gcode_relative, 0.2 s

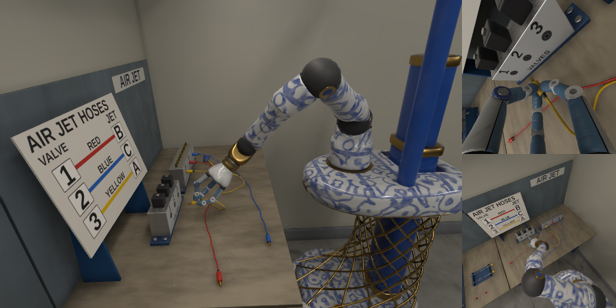R 610 135 75, 71 26 -66, -61 -23 -75, 8, tips 0 -10 144, 12 4 145, -12 3 145. Base. Camera 448 884 572, 5 -91 -41, -100 -3 -6

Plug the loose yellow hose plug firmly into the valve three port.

G91 G1 X6.3 Y-23.4 Z3.0 A0.7 B-0.2 C-8.3 S0.3
M100 (index) -1.4 1.3 -1.0
